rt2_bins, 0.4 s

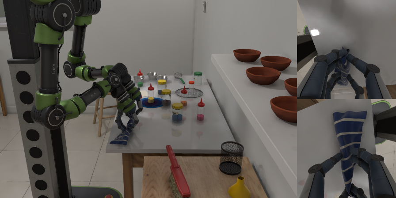R 302 -13 41, -1 0 -100, -99 16 1, 18, tips 0 -18 145, 12 17 146, -12 17 146. L 319 85 64, 0 0 -100, 99 -16 0, 0, tips 0 7 143, 12 -8 146, -12 -8 145. Base. Camera 507 -1347 728, -7 93 -37, 100 7 -1

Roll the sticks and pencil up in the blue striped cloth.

0 128 129 128 128 128 128 197 128 125 128 128 131 128 128 132 128 128 128 131 128 126 128 255 128 128 128 128 128 128 128 128 128 128 128 128
